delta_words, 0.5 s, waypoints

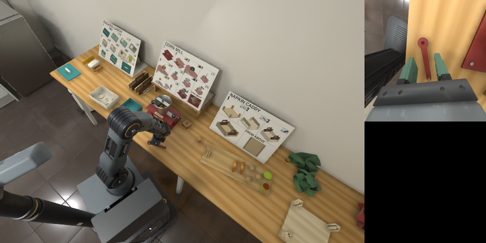R -118 1059 510, -33 94 11, 30 0 96, 40. Base. Camera 1121, 5 85 53, 100 -5 0

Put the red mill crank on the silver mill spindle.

R right 3 down 42 near 4 cw 1 B500500500
